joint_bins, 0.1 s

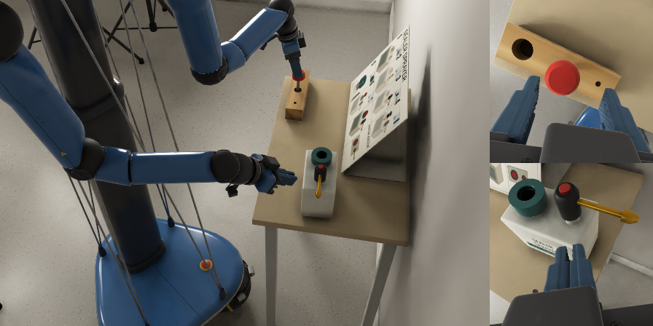R joints -51 7 80 26 -40 -34, 384 258 188, 24 75 -61, 95 -31 0, 5. L joints 99 2 96 10 -88 -47, 55 618 160, 15 18 -97, 78 -62 0, 64. Torso joints 832. Base. Camera 1025 -421 1326, -51 42 -76, 67 74 -4

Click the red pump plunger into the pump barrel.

128 128 128 128 128 128 20 129 128 129 129 129 130 175 128 128 128 128
